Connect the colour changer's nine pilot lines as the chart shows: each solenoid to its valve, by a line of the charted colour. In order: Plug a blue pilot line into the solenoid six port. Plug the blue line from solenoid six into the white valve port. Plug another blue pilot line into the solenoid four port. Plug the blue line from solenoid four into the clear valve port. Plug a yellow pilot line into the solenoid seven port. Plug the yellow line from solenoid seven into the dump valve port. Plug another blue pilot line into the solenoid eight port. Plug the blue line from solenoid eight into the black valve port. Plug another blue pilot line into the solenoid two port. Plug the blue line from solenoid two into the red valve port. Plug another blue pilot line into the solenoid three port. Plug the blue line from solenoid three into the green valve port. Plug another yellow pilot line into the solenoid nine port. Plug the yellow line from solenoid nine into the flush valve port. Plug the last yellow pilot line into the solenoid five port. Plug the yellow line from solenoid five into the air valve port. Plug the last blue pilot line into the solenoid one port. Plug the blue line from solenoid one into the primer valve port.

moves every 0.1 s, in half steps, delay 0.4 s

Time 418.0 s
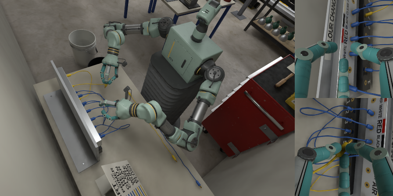C556 R481695396487566426409462483011t500486646i511506645m487508646e478690500 L485681348418550527547532583027t500522646i519490647m482489647e589693320

R454512506502554500500
R454514502502554500500t500503499m503498499
R451518494502554500500
R448522488500552500500
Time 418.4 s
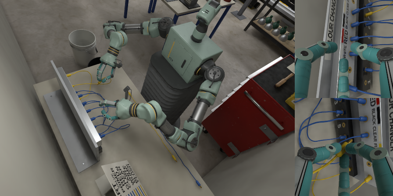C556 R473696399467566433408463509011t500487646i511506645m487508647e477688499 L485681348418550527547532583027t500522646i519490647m482489647e589693320

R439526477500544500500
R432530468500536500500
R435526466i499500500m504496498
R450520468500512500500
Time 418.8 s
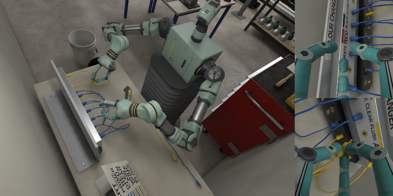C556 R464699400450567446414463535011t500487646i511506645m487509647e476687493 L485681348418550527547532583027t500522646i519490647m482489646e589693320

R469510480
hold
hold
hold
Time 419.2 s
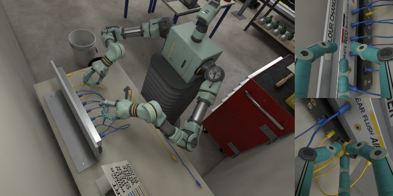C556 R454703396439568458423463552011t500487646i510506645m487509647e476689484 L485681348418550527547532583027t500522646i519490647m482489647e589693320

hold
hold
hold
R500498498504500498500
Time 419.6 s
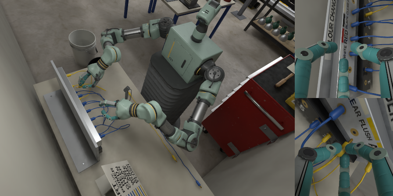C556 R449705393438567459424463554010t500487646i510506645m488509647e477690482 L485681348418550527547532583027t500522646i519490647m482489646e589693320

R497498494505498493500
R495498491507498491500
R495500491507498489500
R495500493507500489500
R495498495505500491500
hold
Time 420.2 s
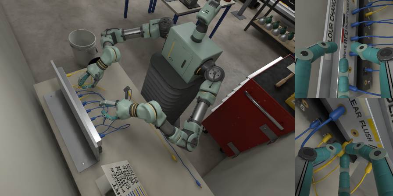C556 R449705393440569460423464553010t500487646i510506645m488509647e477690481 L485681348418550527547532583027t500522646i519490647m482489647e589693320

hold
hold
hold
R496496499
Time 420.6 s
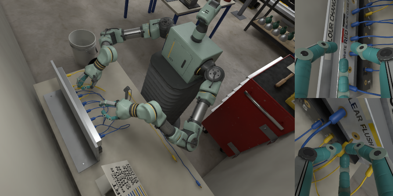C556 R448706391444574462421466551010t500487646i510506645m488509647e476688479 L485681348418550527547532583027t500522646i519490647m482489646e589693320

R491496493
R489498493
R491500495
R494500499
R496500500
